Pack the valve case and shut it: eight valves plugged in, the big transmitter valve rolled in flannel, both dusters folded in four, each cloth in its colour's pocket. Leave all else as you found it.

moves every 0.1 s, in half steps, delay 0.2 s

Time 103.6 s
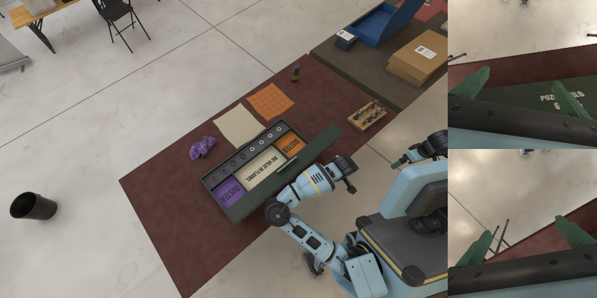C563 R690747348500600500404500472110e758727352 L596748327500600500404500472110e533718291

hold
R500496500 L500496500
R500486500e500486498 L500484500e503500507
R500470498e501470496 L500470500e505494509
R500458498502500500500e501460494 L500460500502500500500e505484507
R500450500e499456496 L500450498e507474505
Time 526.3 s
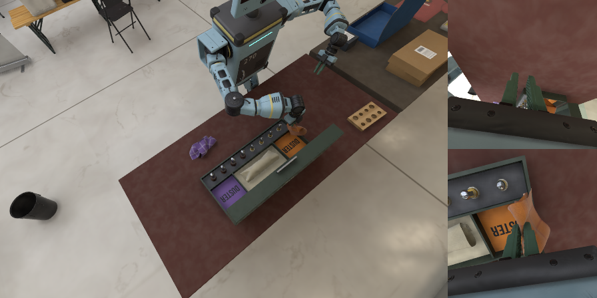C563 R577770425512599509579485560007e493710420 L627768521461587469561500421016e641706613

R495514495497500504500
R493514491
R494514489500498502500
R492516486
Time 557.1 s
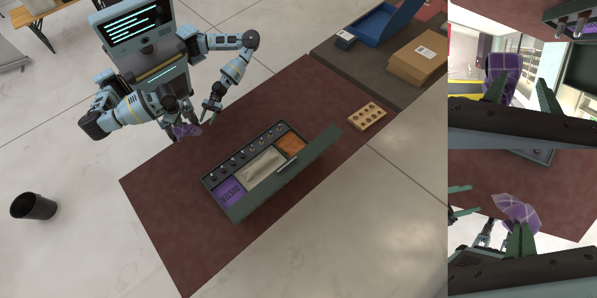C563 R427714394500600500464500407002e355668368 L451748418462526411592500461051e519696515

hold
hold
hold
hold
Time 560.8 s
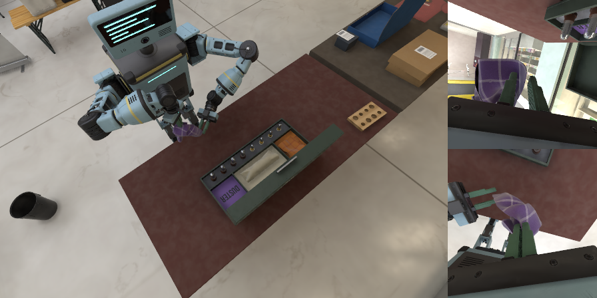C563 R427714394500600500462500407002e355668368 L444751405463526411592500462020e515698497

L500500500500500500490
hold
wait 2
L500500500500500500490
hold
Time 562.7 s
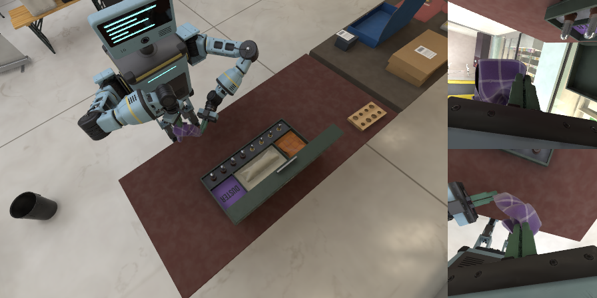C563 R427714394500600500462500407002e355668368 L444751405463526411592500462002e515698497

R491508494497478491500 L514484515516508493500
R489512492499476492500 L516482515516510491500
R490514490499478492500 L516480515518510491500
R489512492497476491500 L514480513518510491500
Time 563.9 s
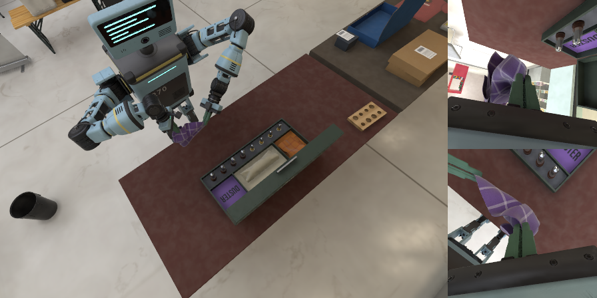C563 R421722390525597504508502400002e335681362 L450739412457562435583499444002e503655499

R493520495503482482500 L500478502517510487500e472464497
R493520495503482482500 L502478502517510487500e480476499
R495522495505482483500 L502478502517508487500e486486498
R496520497503482482500 L501476504517508487500
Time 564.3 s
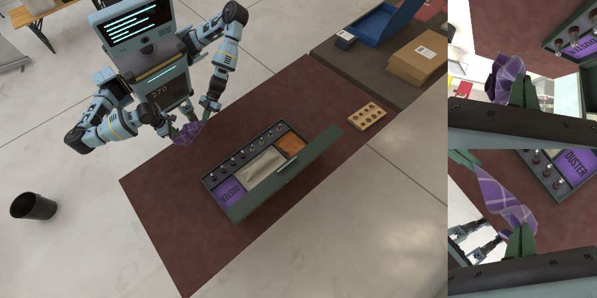C563 R420726389535593509520502402002e328686361 L450735412459573445579499439002e498648498

R496524499503482482500 L501480504517510487500
R498522500505482483500 L502478502517510487500e495498493
R502524502507484481500 L502478502517510487500e499502492
R506524503507488481500 L502480502517508487500e496500489
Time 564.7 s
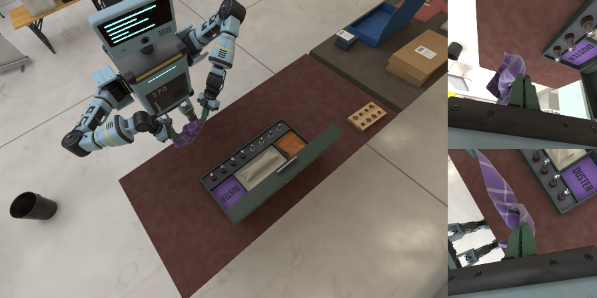C563 R419731388545587517533501406002e319693361 L451731413463583457575499434002e495645498

R505522505510490479500 L498478502515508484500e489496484
R505526507514490480500 L496480499515506484500e489498480
R507520505512490478500 L493476495513506484500e486496477
R509524506512490480500 L491480492515506484500e485500469
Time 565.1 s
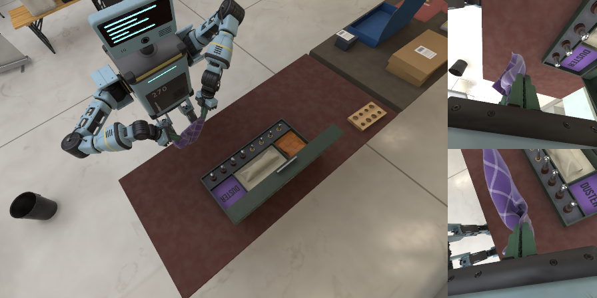C563 R420737389555579527543501410002e313700363 L451726414470591470570500429002e494645495

R511528508512490480500 L491482492515506482500e482502464
R513524508512490480500 L488476490513508484500e480500466
R512528510512490480500 L486480489515508484500e482506462
R514524511512490480500 L486478487513506484500e480506462
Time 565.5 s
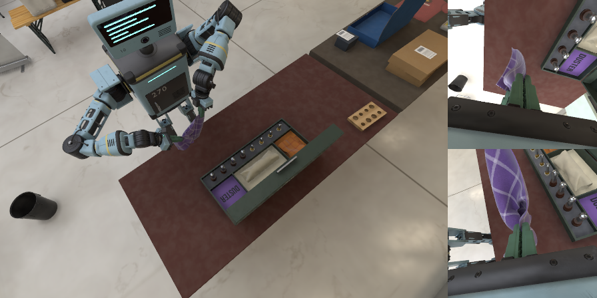C563 R422741390564567538550502413002e309706364 L449721412481596481567499426002e490644489

R516526511512490480500 L486480489513504486500
R516526513512490480500 L486482489513504486500
R514524513509492481500 L486480487510506488500
R512522510509494485500 L488486490508506489500
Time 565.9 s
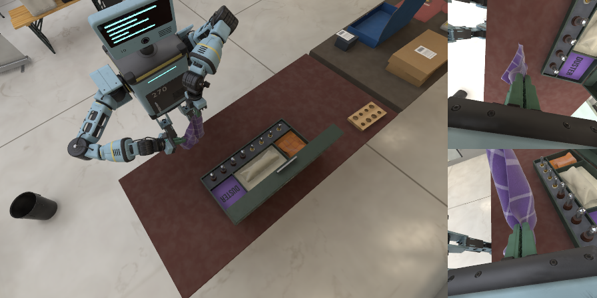C563 R425748393570551550557501418002e310717366 L446716410493600493564500423002e483644479

R511516508506494491500 L491490494507504493500
R506508503503496494500
L500498500500500498500
hold
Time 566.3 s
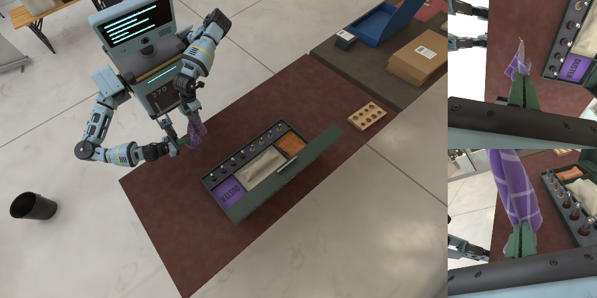C563 R427752395572541555561500421002e311722367 L444713408499600499561500421002e479643475

hold
hold
hold
hold
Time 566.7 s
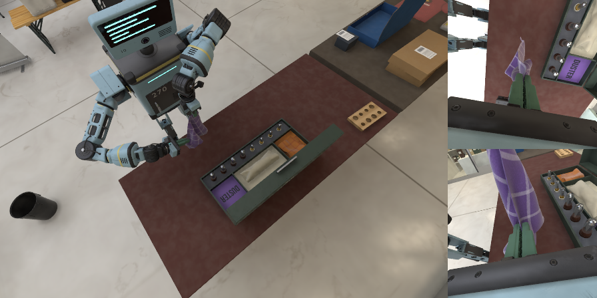C563 R428752395572540556561500421002e311723367 L444713408500600500561499421002e478643475

hold
hold
R500500500500500500515
R500500500500500500513
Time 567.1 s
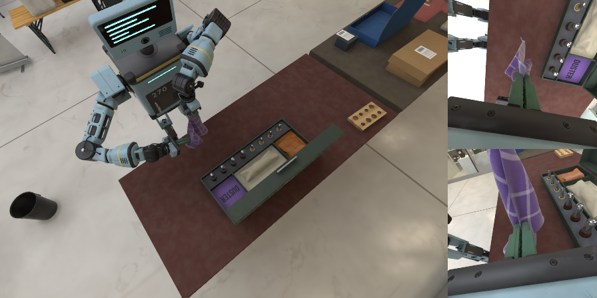C563 R428752395572540556561500421002e311723367 L444713408500600500561500421002e478643475

hold
hold
R500500500500500500520
hold
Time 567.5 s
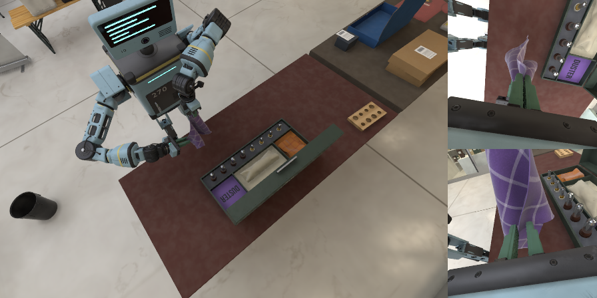C563 R428752395572540556561500421015e311723367 L444713408500600500561500421002e478643475

hold
hold
R500500500500500500520
hold
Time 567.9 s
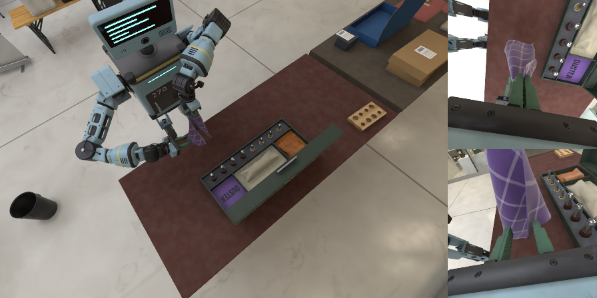C563 R428752395572540556561500421035e311723367 L444713408500600500561500421002e478643475

hold
hold
R500500500500500500505
hold
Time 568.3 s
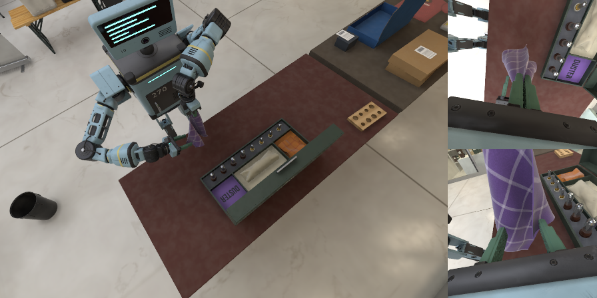C563 R428752395572540556561500421055e311723367 L444713408500600500561500421002e478643475

hold
hold
hold
hold
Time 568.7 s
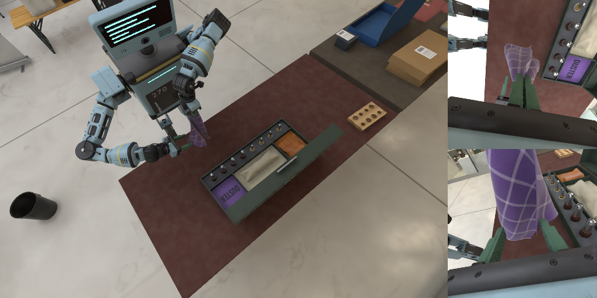C563 R428752395572540556561500421060e311723367 L444713408500600500561500421002e478643475

hold
hold
hold
hold
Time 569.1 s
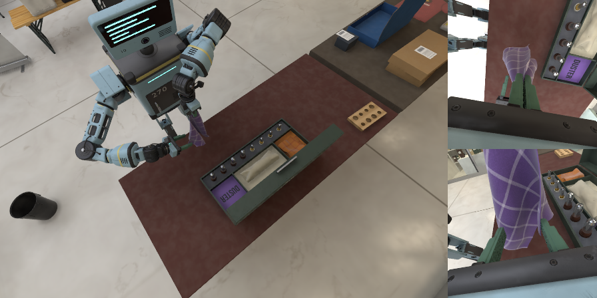C563 R428752395572540556561500421060e311723367 L444713408500600500561500421002e478643475

hold
hold
hold
hold
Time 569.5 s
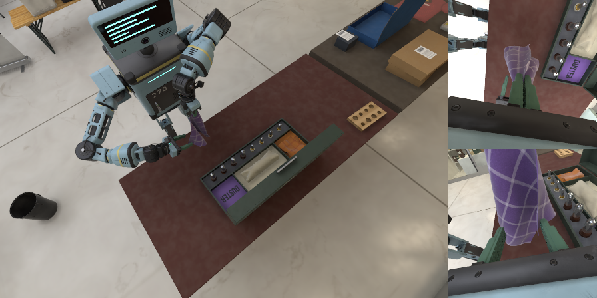C563 R428752395572540556561500421060e311723367 L444713408500600500561500421002e478643475

hold
hold
hold
hold
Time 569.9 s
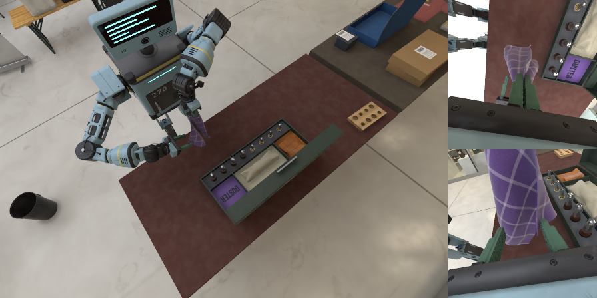C563 R428752395572540556561500421060e311723367 L444713408500600500561500421002e478643475

hold
hold
hold
hold
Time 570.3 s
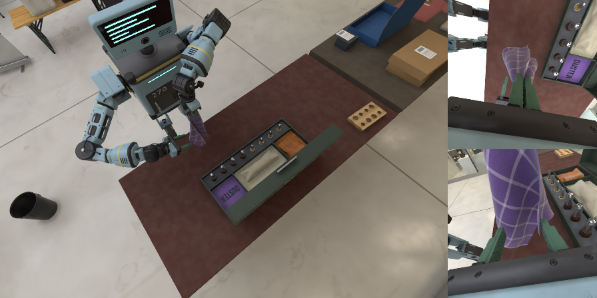C563 R428752395572540556561500421060e311723367 L444713408500600500561500421002e478643475

hold
hold
hold
hold
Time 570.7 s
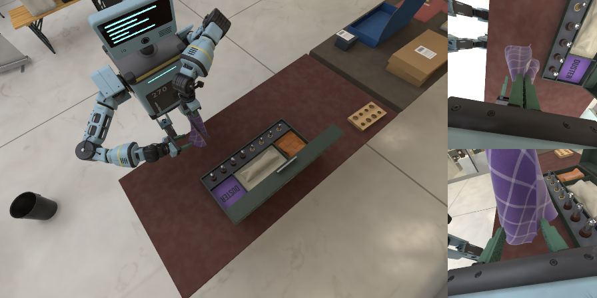C563 R428752395572540556561500421060e311723367 L444713408500600500561500421002e478643475

hold
hold
hold
hold
